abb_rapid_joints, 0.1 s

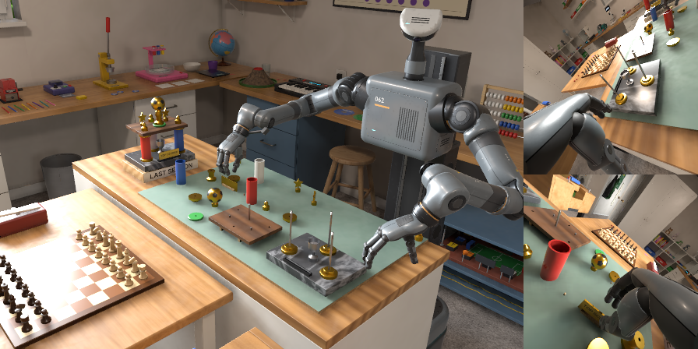R joints -25 62 15 123 54 -55 14, 469 -452 81, 6 0 -100, 100 6 6, 23, tips 17 27 123, 25 66 124, 6 66 125, -13 40 67. L joints 19 51 -4 106 72 -79 -21, 576 308 123, 0 -1 -100, -70 71 0, 96, tips 17 13 122, 29 -106 123, 6 -107 125, -18 -107 121. Torso joints 585. Base. Camera 1521 832 799, -63 -66 -40, -73 68 2
T_ROB_R: MoveAbsJ [-24.6,61.6,14.9,122.8,54.2,-55.2,14.4], vmax, fine, tool0;
T_ROB_R: g_MoveTo 22.6;
T_ROB_R: Set_thumb [17.1,27.1,123.1];
T_ROB_R: Set_index [25.2,65.9,124.4];
T_ROB_R: Set_middle [5.6,66.4,124.8];
T_ROB_R: Set_ring [-13.1,40.1,67.2];
T_ROB_L: MoveAbsJ [18.8,51.1,-4.2,105.9,71.5,-79.2,-21.2], vmax, fine, tool0;
T_ROB_L: g_MoveTo 96.0;
T_ROB_L: Set_thumb [16.9,12.7,122.0];
T_ROB_L: Set_index [29.1,-106.0,123.5];
T_ROB_L: Set_middle [5.6,-106.9,124.6];
T_ROB_L: Set_ring [-18.0,-107.0,121.0];
Set_torso [584.7];
Set_base [0.0,0.0,0.0];

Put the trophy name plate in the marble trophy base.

T_ROB_R: MoveAbsJ [-24.3,61.5,14.3,122.4,53.9,-54.9,14.4], vmax, fine, tool0;
T_ROB_R: g_MoveTo 17.5;
T_ROB_R: Set_thumb [17.1,31.1,123.1];
T_ROB_R: Set_index [25.2,62.9,124.4];
T_ROB_R: Set_middle [5.6,62.4,123.8];
T_ROB_R: Set_ring [-13.1,40.1,67.4];
